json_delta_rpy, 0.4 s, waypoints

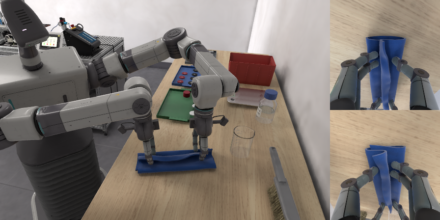R 540 254 40, 14 7 -99, -89 45 -9, 27, tips 0 -24 145, 12 22 146, -12 19 146. L 611 411 38, 8 -4 -100, 89 -45 9, 30, tips 0 24 145, 12 -23 146, -12 -21 146. Camera 1060 -4 602, -72 43 -55, 52 86 0

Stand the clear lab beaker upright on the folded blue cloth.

{"right": {"position": {"x": -48.8, "y": 22.2, "z": 12.6}, "rotation": {"roll": 0.5, "pitch": 1.0, "yaw": 0.2}, "grip": 0.31, "thumb": {"thumb_x": 0.0, "thumb_y": -5.0, "thumb_z": 0.0}, "index": {"index_x": 0.0, "index_y": 6.0, "index_z": 0.2}, "middle": {"middle_x": 0.0, "middle_y": 9.5, "middle_z": 0.0}}, "left": {"position": {"x": -48.0, "y": 26.5, "z": 12.4}, "rotation": {"roll": 0.5, "pitch": 0.9, "yaw": 0.0}, "grip": 0.33, "thumb": {"thumb_x": 0.0, "thumb_y": 5.0, "thumb_z": 0.0}, "index": {"index_x": 0.0, "index_y": -5.2, "index_z": -0.4}, "middle": {"middle_x": 0.0, "middle_y": -7.0, "middle_z": 0.0}}}
